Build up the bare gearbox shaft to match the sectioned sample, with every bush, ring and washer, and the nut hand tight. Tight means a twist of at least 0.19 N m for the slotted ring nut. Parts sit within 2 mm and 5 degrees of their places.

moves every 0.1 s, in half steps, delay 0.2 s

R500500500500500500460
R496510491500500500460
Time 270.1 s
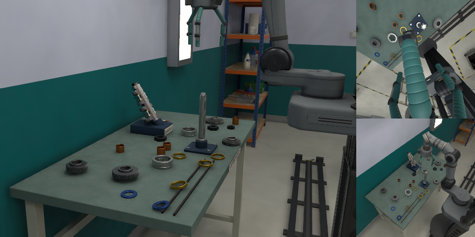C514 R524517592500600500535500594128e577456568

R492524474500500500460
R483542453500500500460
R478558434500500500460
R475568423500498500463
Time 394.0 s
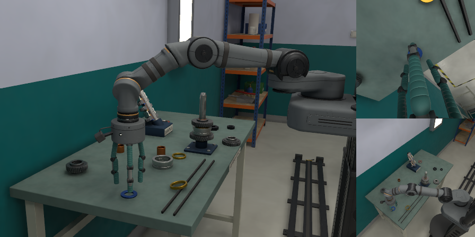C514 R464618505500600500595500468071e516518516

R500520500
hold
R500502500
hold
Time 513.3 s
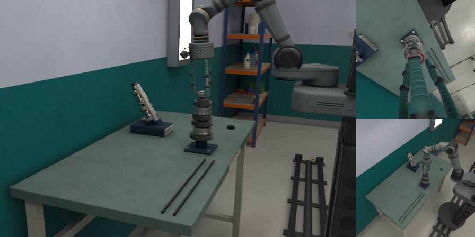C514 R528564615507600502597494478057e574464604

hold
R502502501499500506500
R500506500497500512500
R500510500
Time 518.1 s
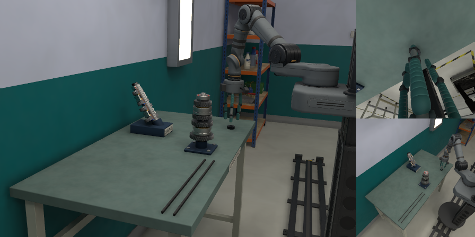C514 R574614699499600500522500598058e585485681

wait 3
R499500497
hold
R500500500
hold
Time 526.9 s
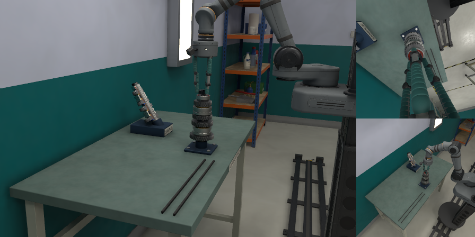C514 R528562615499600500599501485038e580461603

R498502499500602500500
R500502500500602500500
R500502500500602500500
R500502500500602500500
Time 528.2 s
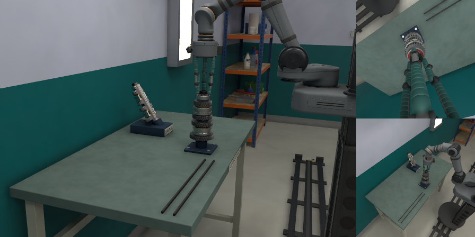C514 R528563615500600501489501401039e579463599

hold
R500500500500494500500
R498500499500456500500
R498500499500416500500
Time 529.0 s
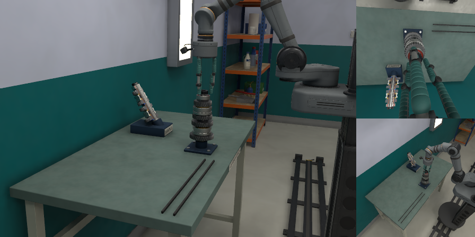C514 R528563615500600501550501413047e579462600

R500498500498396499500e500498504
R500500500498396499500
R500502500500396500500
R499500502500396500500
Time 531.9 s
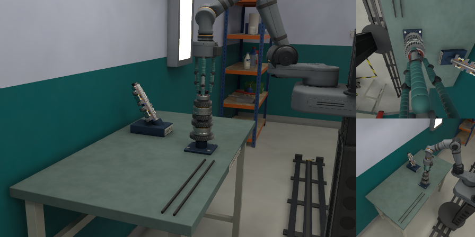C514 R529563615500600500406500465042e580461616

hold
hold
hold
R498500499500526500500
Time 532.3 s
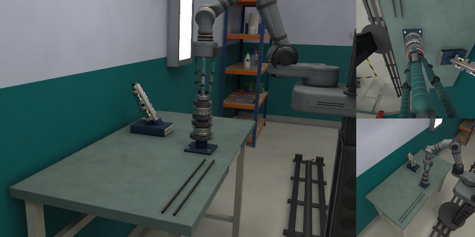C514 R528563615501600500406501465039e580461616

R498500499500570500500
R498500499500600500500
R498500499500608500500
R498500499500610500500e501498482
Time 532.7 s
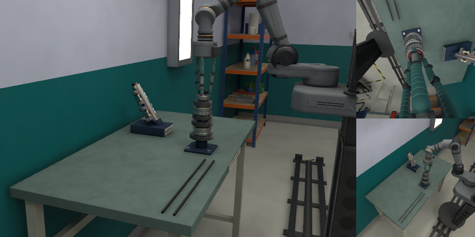C514 R528563615501600500401501489038e580461615

R498500499499610502500
R498500499500608500500
R498500499500610500500
R498500499499610502500
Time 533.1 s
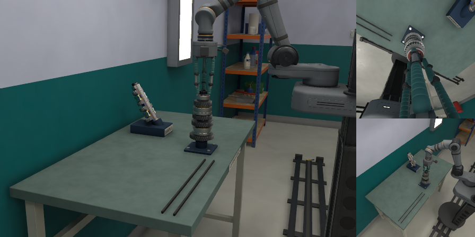C514 R528563615500600500425500566038e580460612

R498500499500610500500
R498500499500608500500
R498500499500608500500
R498500499500610500500
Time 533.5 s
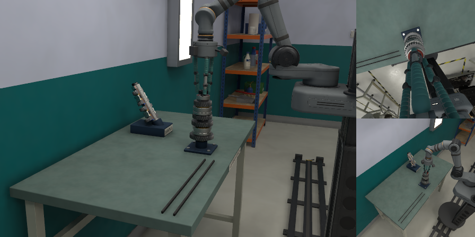C514 R528563615500600499499501600038e580460609

R498500499502610501500
R498500499502608501500
R498500499500608500500
R500500500500610500500
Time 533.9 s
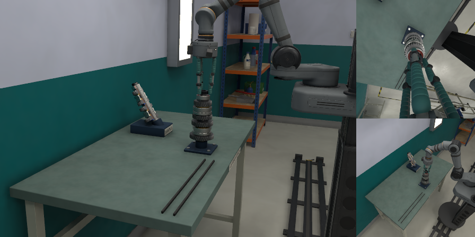C514 R528563615500600500573500568038e580461606

R500500500502610501500
R500500500500610500500
R500502500500610500500
R500502500500608500500
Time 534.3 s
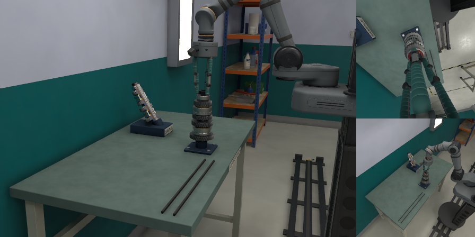C514 R528563615499600500600501492038e580461603

R500502500500610500500
R498502499501610498500
R498502499501610498500
R498502499500610500500
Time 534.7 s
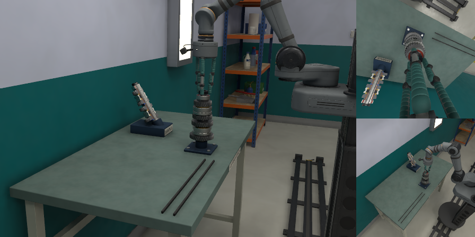C514 R528563615500600500561500421038e579462601

R498502499500610500500
R498500499500584500500
R498500499500540500500
hold
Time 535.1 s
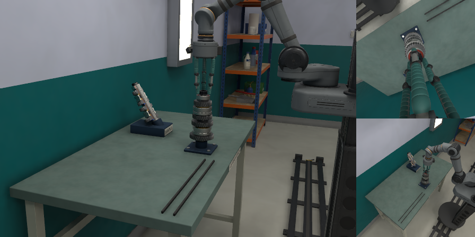C514 R528563615500600500482500402038e579463599

hold
R498500499500500500514
R498500499500500500509
hold
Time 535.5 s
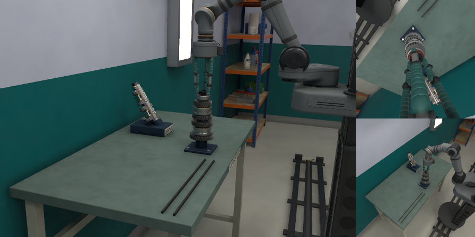C514 R528563615500600500464500407038e579464599

hold
R502500501500492500500
R502500501500452500500
R500500500500412500500
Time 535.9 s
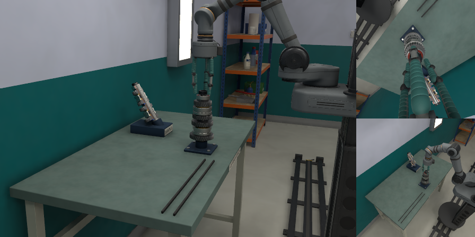C514 R528563615500600500464500407052e579464598

R500502500500394500500
R500500500500392500500
R500498500500392500500
R500500500500390500500
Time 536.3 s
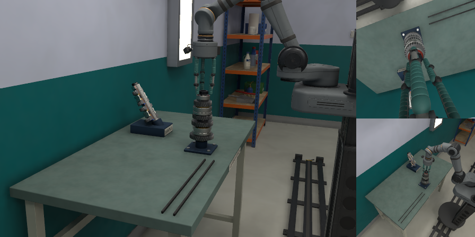C514 R528563615500600501519501402047e579463600

R500500500500390500500
R500500500500392500500e500500504
R500500500500392500500
R500500500500390500500
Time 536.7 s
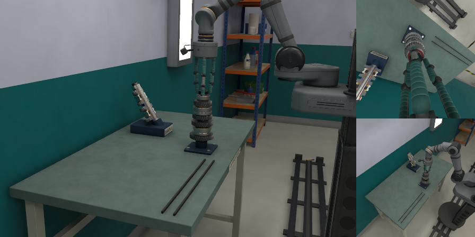C514 R528563615499600501585501448047e579462602

R499500502500390500500
R501500503498392499500
R500500500498392499500
R501500498500390500500
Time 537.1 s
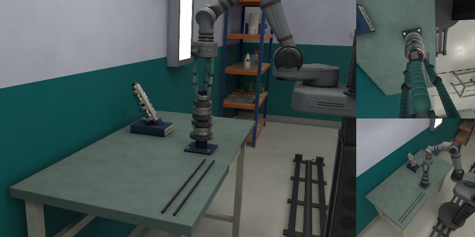C514 R528563615499600501596501529047e580461603

R500500500500390500500
R500500500500392500500
R500500500500392500500
R500500500500392500500
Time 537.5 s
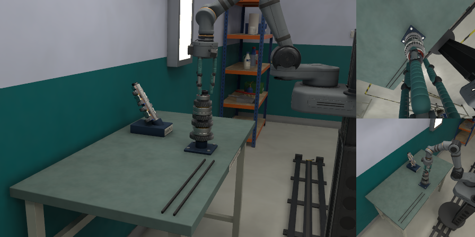C514 R528563615499600500543500590047e580461607

R500500500498392499500
R500502500498392499500
R500502500500392500500
R500500500500390500500
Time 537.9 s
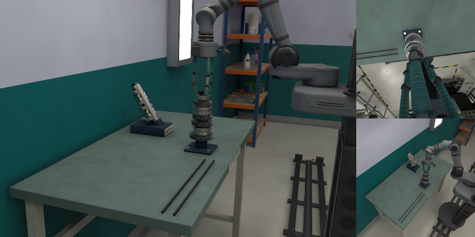C514 R528563615500600500463500593047e580460610

R500498500500390500500
R500500500500392500500
R500502500500392500500
R500500500500398500500
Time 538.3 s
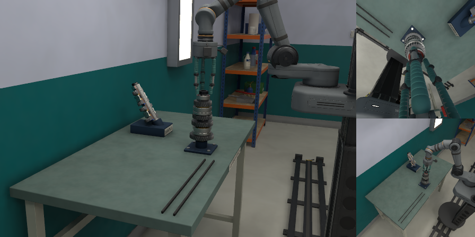C514 R528563615500600500406500535047e580461613

R500500500500436500500
hold
hold
hold
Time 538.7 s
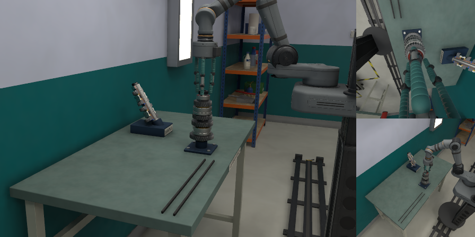C514 R528563615500600500405500467047e580461616

R500500500500500500481
hold
hold
hold
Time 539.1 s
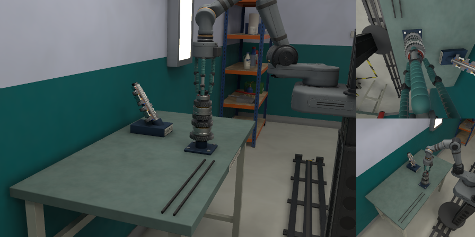C514 R528563615500600500406500466046e580461616

hold
hold
hold
hold
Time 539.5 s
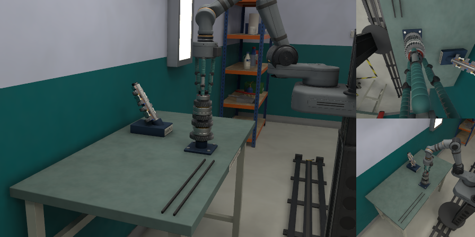C514 R528563615500600500406500466038e580461616

R500500500498526499500
R500500500498570499500
R501500498500600500500e498498483
R499500497500608500500
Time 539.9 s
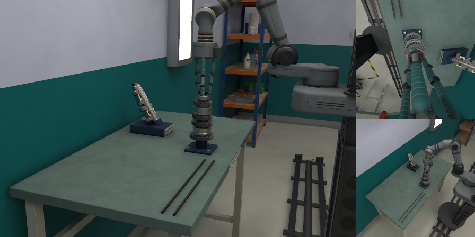C514 R528563615500600500403500474037e580461616

R499500497500608500500
R499500497500610500500
R499500497500610500500
R499500497500610500500
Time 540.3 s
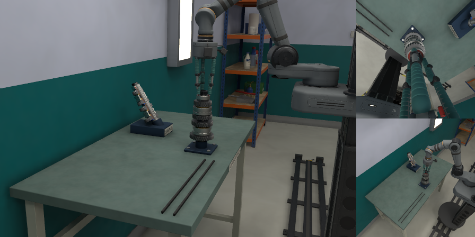C514 R528563615500600500413500550037e580461613

R499500497500610500500
R499500497500608500500
R499500497500608500500
R499500497500610500500
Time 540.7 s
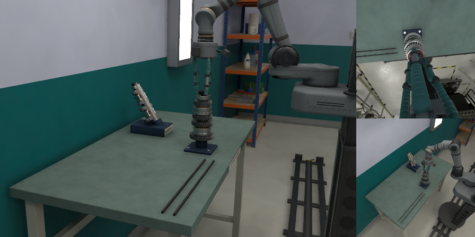C514 R528563615500600500479500598037e580460610

R498500499500610500500
R498500499500610500500
R498498499500610500500
R499498497500608500500
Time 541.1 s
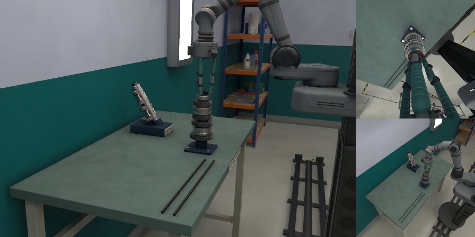C514 R528563615500600500558500581037e579461607

R499498497500608500500
R499500497500610500500
R498500499500610500500
R498500499500610500500
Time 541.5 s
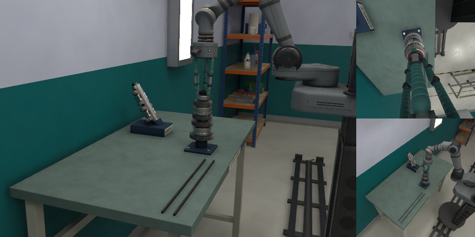C514 R528563615500600500599500512037e579461604

R498500499500608500500
R499500497500610500500
R499500497500610500500
R498498499500608500500
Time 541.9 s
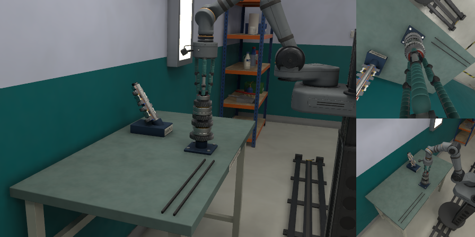C514 R528563615500600500575500434037e579462601

R498500499500608500500
R498500499500610500500
R498500499500586500500
R498500499500540500500
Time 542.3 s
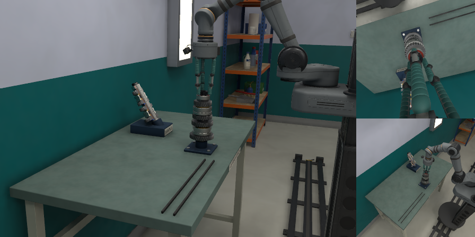C514 R528564615500600500502500400037e579463599

hold
hold
R498500499500500500515
R498500499500500500509
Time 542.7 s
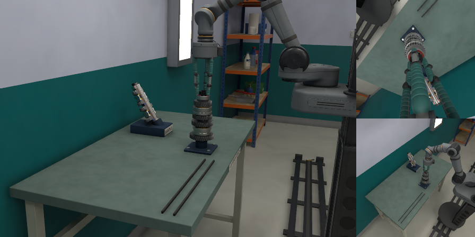C514 R528564615500600500464500407037e579464599

hold
hold
R502498501500492500500
R502498501500454500500
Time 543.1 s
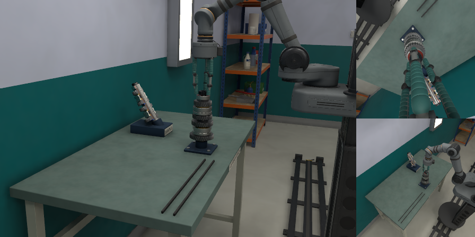C514 R528564615500600500464500407047e579464599

R500500500500412500500
R500502500500394500500
R500500500500392500500
R500498500500390500500
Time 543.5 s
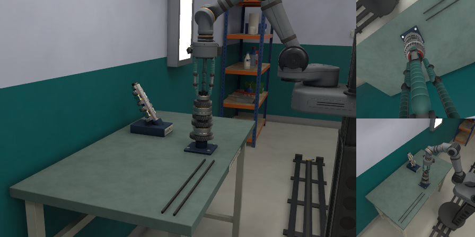C514 R528563615500600501498501400047e579463599

R500500500500390500500e501498503
R500500500500392500500
R501500498500392500500
R502500501500390500500
